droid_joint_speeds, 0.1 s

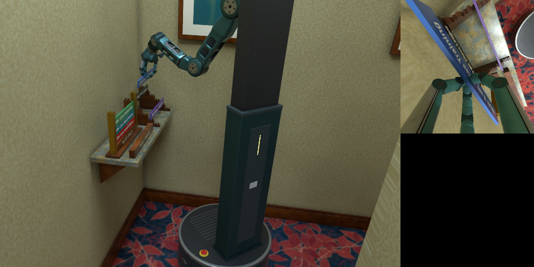R joints -27 25 95 -19 -74 -140, 567 225 1040, 18 21 -96, -97 20 -14, 2, tips 0 -6 151, 14 8 151, -5 3 151. Torso joints 810. Base. Camera -1116 934 1529, 76 -50 -42, -53 -85 5

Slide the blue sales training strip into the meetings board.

[-0.50, -0.01, 0.30, -0.34, -0.50, 0.23, 0.83, 0.000, 0.000, 0.000, 0.000, 0.000, 0.000, 0.000, 0.000, 0.000, 0.000, 0.000, 0.000, 0.00]
